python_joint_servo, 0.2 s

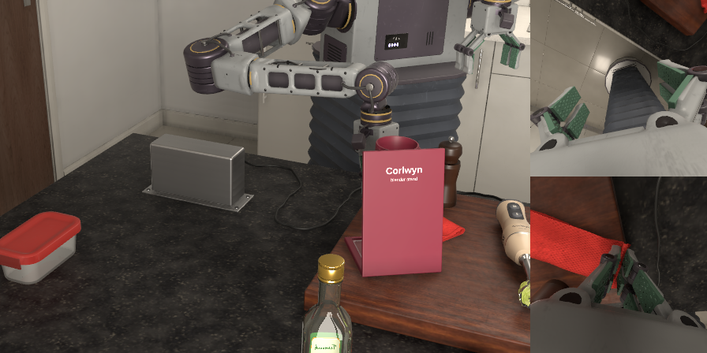R joints 52 68 -54 116 75 -91 119, 512 -322 61, 9 2 -100, -97 -24 -9, 7. L joints 128 25 -105 109 -57 82 -103, 430 -6 270, 0 0 -100, 0 -100 0, 112. Torso joints 380. Camera 1790 -1124 761, -84 36 -41, 39 92 2
right.servo_j([0.903, 1.190, -0.947, 2.023, 1.310, -1.582, 2.071])
right.gripper.move(0.007)
left.servo_j([2.234, 0.434, -1.839, 1.898, -0.994, 1.430, -1.802])
left.gripper.move(0.112)
torso.move(0.380)

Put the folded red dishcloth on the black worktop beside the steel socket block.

right.servo_j([0.901, 1.190, -0.948, 2.022, 1.309, -1.580, 2.069])
right.gripper.move(0.008)
